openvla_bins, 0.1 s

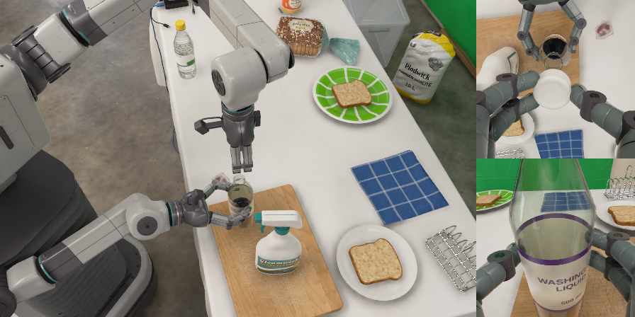R 3 103 1043, 93 -16 34, 33 77 -54, 55, tips 0 -37 145, 12 35 147, -12 36 147. L 3 -5 896, 2 57 82, -14 -81 57, 25, tips 0 20 144, 12 -22 146, -12 -22 146. Camera 1046, -2 -57 -82

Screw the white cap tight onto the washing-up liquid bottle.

128 128 128 128 128 128 80 128 128 128 128 128 128 128 128 128 128 130 130 128 128 128 19 128 128 128 128 128 128 128 128 128
